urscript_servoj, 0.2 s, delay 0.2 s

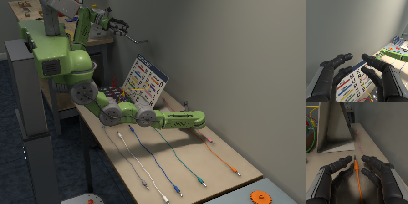R joints 5 38 24 17 96 -99 20, 668 -21 29, 12 90 -43, 99 -13 0, 21, tips 18 -18 147, 18 19 146, -18 18 147, -18 -19 146. L joints 53 7 97 31 130 -132 92, 515 372 444, 72 -63 -29, -66 -75 0, 21, tips 18 18 147, 18 -18 147, -18 -19 147, -18 19 146. Torso joints 634. Base. Camera -223 -1430 1051, 40 78 -49, 89 -45 1
servoj([0.0877, 0.6590, 0.4122, 0.2892, 1.6759, -1.7358, 0.3573]) # right
rq_move(213) # right
set_thumb([0.018, -0.018, 0.147]) # right
set_index([0.018, 0.019, 0.146]) # right
set_middle([-0.018, 0.018, 0.147]) # right
set_ring([-0.018, -0.019, 0.146]) # right
servoj([0.9248, 0.1262, 1.6856, 0.5433, 2.2621, -2.3121, 1.5978]) # left
rq_move(214) # left
set_thumb([0.018, 0.018, 0.147]) # left
set_index([0.018, -0.018, 0.147]) # left
set_middle([-0.018, -0.019, 0.147]) # left
set_ring([-0.018, 0.019, 0.146]) # left
set_torso([0.634])
set_base([0.000, 0.000, 0.0000])

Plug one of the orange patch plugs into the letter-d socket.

servoj([0.0874, 0.6775, 0.3846, 0.2838, 1.6704, -1.7237, 0.3402]) # right
rq_move(215) # right
set_thumb([0.018, -0.017, 0.147]) # right
set_index([0.018, 0.018, 0.146]) # right
set_middle([-0.018, 0.017, 0.147]) # right
set_ring([-0.018, -0.017, 0.146]) # right
servoj([0.9227, 0.1286, 1.6832, 0.5424, 2.2592, -2.3105, 1.5964]) # left
set_middle([-0.018, -0.018, 0.147]) # left
set_ring([-0.018, 0.019, 0.147]) # left
set_base([0.000, 0.000, 0.0001])
